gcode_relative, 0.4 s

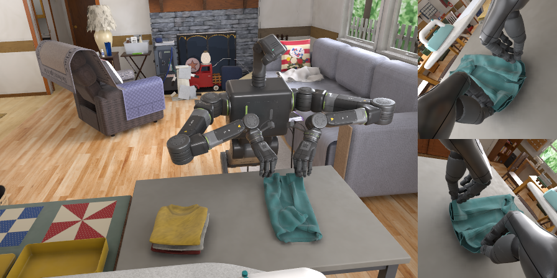R 365 -19 851, 6 3 -100, 90 43 7, 0, tips 13 40 125, 17 51 126, 5 50 126, -13 47 122, -28 49 109. L 378 101 849, 6 -4 -100, -76 64 -7, 0, tips 11 -40 125, 17 -51 126, 4 -51 126, -13 -47 122, -28 -49 109. Base. Camera 1477 -327 1547, -90 6 -42, 8 100 -4

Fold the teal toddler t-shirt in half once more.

T1 G91 G1 X5.4 Y-1.1 Z8.1 A0.1 B0.5 C0.0 S0.0
T2 G91 G1 X6.7 Y-0.4 Z9.0 A0.1 B0.5 C0.5 S0.0
